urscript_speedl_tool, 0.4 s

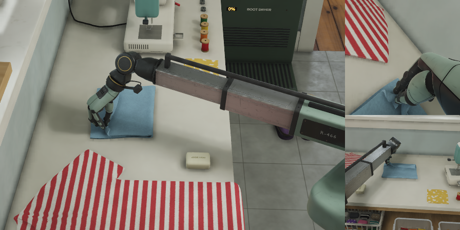R -214 1281 1397, 0 100 0, -89 0 -46, 0, tips 15 38 126, 25 49 125, 7 53 127, -10 44 55. Camera 1319, 1 66 75, 100 -1 0

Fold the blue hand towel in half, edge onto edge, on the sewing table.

speedl(in_tool([0.000, 0.002, 0.008, 0.00, 0.00, 0.00]), a=5)
rq_move(255)
set_thumb([0.000, 0.000, 0.000])
set_index([0.000, 0.000, 0.000])
set_middle([0.000, 0.000, 0.000])
set_ring([0.000, 0.000, 0.000])
